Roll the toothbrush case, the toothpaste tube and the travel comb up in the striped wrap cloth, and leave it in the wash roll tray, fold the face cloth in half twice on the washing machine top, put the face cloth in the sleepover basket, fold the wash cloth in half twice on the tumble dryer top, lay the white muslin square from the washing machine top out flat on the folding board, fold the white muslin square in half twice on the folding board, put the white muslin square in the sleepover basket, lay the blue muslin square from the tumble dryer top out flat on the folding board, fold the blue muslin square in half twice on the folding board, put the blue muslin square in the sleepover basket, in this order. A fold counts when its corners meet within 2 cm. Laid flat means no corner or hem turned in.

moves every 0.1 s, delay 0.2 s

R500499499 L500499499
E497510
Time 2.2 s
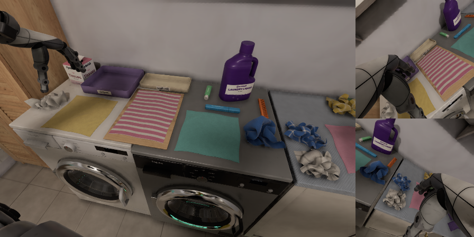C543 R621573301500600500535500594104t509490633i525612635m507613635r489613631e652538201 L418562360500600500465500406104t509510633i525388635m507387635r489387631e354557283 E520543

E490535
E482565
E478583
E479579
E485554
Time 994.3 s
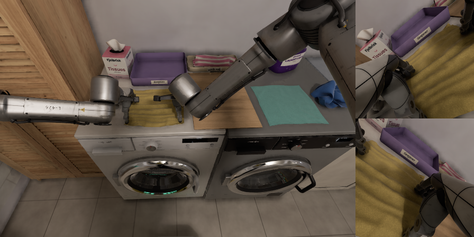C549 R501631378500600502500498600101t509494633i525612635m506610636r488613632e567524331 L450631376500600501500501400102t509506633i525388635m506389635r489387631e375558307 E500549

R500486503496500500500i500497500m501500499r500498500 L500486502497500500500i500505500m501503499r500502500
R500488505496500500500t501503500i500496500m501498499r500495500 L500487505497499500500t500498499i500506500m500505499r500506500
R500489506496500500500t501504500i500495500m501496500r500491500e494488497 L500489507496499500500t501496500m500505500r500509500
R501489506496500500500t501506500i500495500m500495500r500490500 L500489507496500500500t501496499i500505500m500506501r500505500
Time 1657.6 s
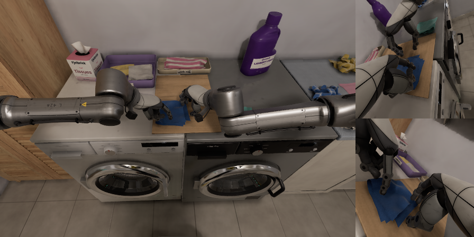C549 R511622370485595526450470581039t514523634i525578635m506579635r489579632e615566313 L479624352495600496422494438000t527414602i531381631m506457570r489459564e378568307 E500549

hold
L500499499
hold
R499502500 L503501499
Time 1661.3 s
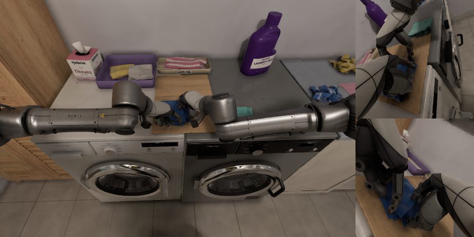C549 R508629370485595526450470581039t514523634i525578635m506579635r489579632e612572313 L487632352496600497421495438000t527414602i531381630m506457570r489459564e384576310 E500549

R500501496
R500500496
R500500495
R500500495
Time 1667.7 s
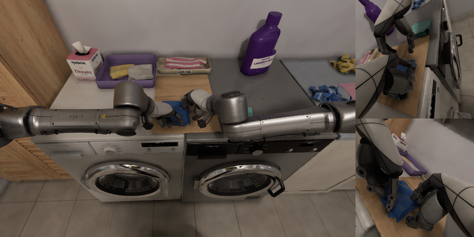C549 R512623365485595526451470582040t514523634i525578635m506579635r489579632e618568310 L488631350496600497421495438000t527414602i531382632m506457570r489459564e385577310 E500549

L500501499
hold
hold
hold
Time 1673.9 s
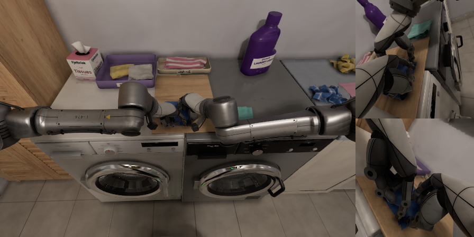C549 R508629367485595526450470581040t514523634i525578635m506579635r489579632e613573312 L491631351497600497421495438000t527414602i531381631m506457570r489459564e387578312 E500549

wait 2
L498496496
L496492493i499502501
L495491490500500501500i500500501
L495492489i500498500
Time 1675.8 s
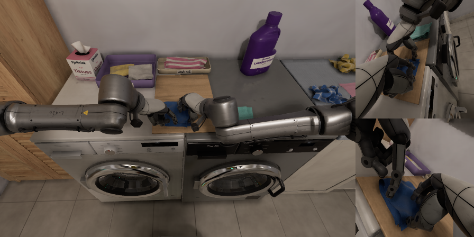C549 R508628367485595526450470581041t514521634i525578635m506579635r489579632e614573312 L482623345496600497421494438000t527414602i531381631m506457570r489459564e379571307 E500549

R510490500
R511490500
R511491500
R510491500
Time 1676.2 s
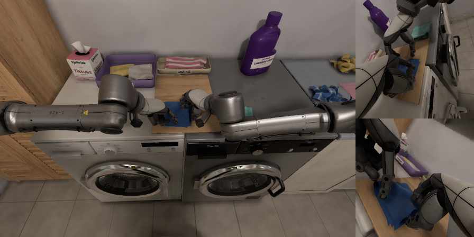C549 R511624367484595526451470581040t514522635i525578635m506579635r489579632e617569310 L482623345496600497421494438000t527414602i531381631m506457570r489459564e379571307 E500549

R506494500
hold
hold
hold
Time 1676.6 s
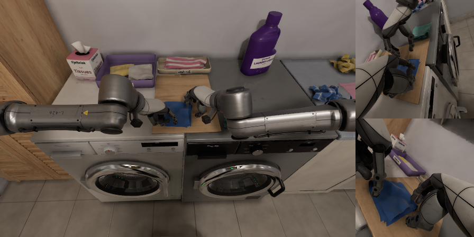C549 R515620368484595526450469581040t514522634i525578635m506579635r489579632e620566309 L482623345496600497421494438000t527414602i531381631m506457570r489459564e379571307 E500549

hold
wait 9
R499500504495498496500 L502500504
R498500510490496493500 L504501509
R497498513489496492500 L505502511
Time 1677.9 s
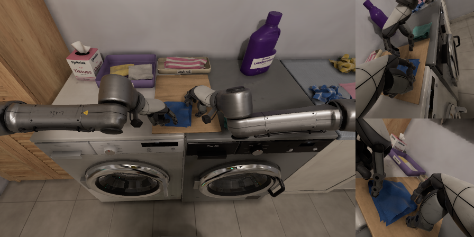C549 R515621368484596525450471582040t514522634i525578635m506579635r489579632e620566309 L482623345495600497421494438000t527414602i531381631m506457570r489459564e379571307 E500549

R497498512489496491500e479459520 L505502511
R497498511489495491500e476460520 L506501511
R497498512488495491500 L506500510
R497498512488496491500 L506502509
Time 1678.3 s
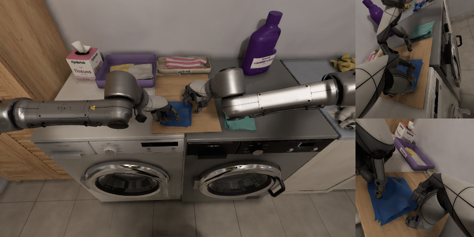C549 R515621372495600508442491581040t514522634i525578635m506579635r489579632e614552316 L484623350495600496421494438000t527414602i531381631m506457570r489459564e381571309 E500549

R497499512489496491500 L506505508
R496503511490496492500 L506507507
R495507510490496492500 L507508506
R494511509490496491500 L507508505
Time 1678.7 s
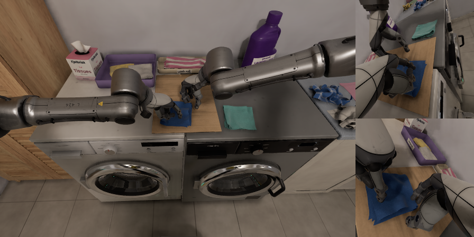C549 R514621377508599491437512577040t514522634i525578635m506579635r489579632e602537323 L487625355495600496421494439000t527414602i531381631m506457570r489459564e385572312 E500549

R494512508492496492500 L506508504
R496507504495498495500 L504505502
hold
hold
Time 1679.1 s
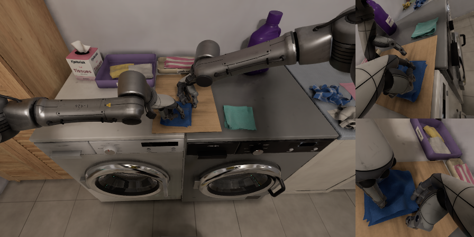C549 R512626381520596479435529570040t514522634i525578635m506578635r489579632e588534328 L490629357495600496421494439000t527414602i531381631m506457570r489459564e388574313 E500549

hold
hold
hold
R500501499 L500500499
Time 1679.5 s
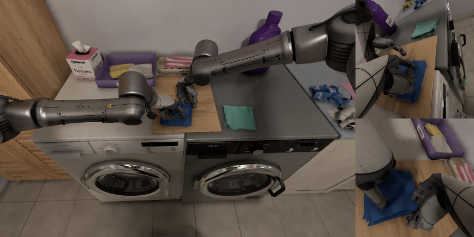C549 R512626381520595478435530570040t514522634i525578635m506578635r489579632e586534329 L490629357495600497421494438000t527414602i531381631m506457570r489459564e388575313 E500549

R500502499 L501501499
R500502498 L501502499
R500502498
R501502499 L500501499
R501502499 L500501499
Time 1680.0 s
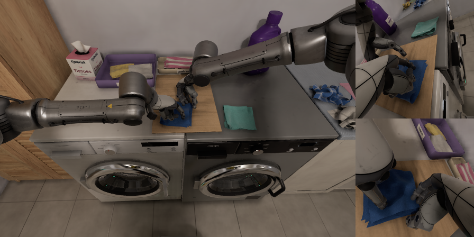C549 R512627381520595478436530570040t514522634i525578635m506578635r489579632e586535329 L490629357496600497421494438000t527414602i531381631m506457570r489459564e389575313 E500549

R500502499 L500501499
L501501499
hold
Rm500501500
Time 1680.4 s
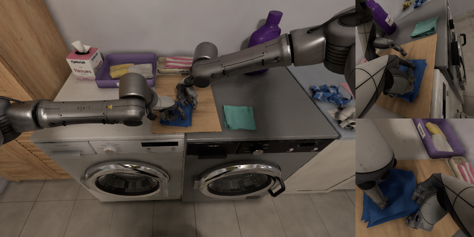C549 R512628381520595478436530570040t514522634i525578635m506578635r489579632e586535329 L490630357496600497421494438000t527414602i531381631m506457570r489459564e388576313 E500549

L500500499
Li501500500
Ri501501500
R501499499
hold
Ri500502501m500502501
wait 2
Ri500501500
hold
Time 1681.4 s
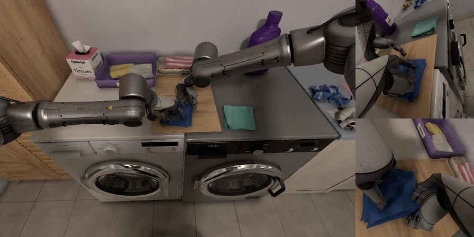C549 R512628381520595478435530570040t514523634i525579636m507579636r489579632e586535329 L490630357496600497421495438000t527414602i531381631m506457570r489459564e388576313 E500549

R500501499
hold
Ri500501500
R501501498m500501500
R501502498
Ri500502500
Rm500501500
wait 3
L501500498i500501500
L501500497
Rm500501501 L500500496
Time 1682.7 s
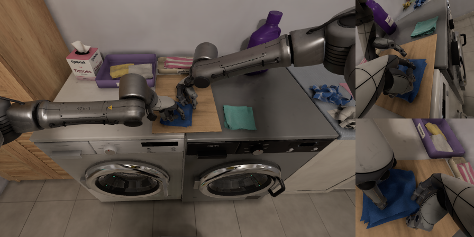C549 R512628381520596479435529570040t514523634i525578635m506579635r489579632e586536329 L490630357496600497421495438000t527414602i531381631m506457570r489459564e388576313 E500549

Ri501502501 L500500495i500501501
L500500495
Ri501503501 L500500496
L500500496
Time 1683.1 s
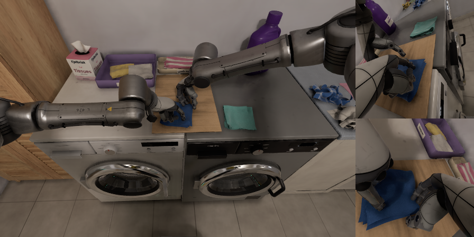C549 R512628381520596479435529570040t514523634i525578635m506578635r489579632e586536329 L490630356496600497421495438000t527414602i531381631m506457570r489459564e388577313 E500549

L500500495
hold
L500500497i501503501
Ri500503500
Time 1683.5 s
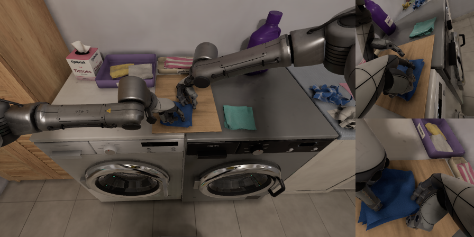C549 R512628381520596479435529570040t514523634i525578636m507578635r489579632e586536329 L490630354496600497422495438000t527414602i531380631m506457570r489459564e388577312 E500549

hold
Li501503501
hold
L501501499
Li501503501
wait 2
Ri500503501 L501495499i501503501
L501491498499500500500
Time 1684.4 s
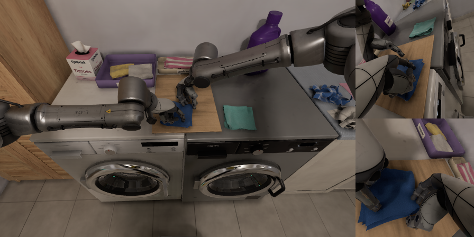C549 R512628381520596479435529570040t514523634i525578635m507578635r489579632e586536329 L490630354496600497422495438000t527414602i531381631m506457570r489459564e388577312 E500549

L502492493
Rm500502500 L502496489i500499499
L502498487i499498499
L502500487
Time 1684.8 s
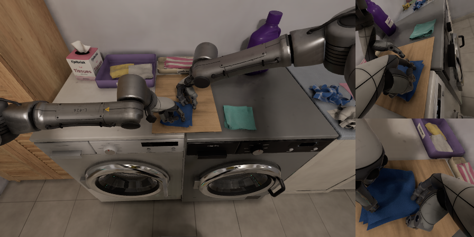C549 R512628381520596479435529570040t514523634i525578636m507578635r489579632e586536329 L490628353496600496422495438000t527414602i532384632m506457570r489459564e387576312 E500549

Ri501504500m500501500 L502504489
L502508492i500499500
L501506496
R500502499
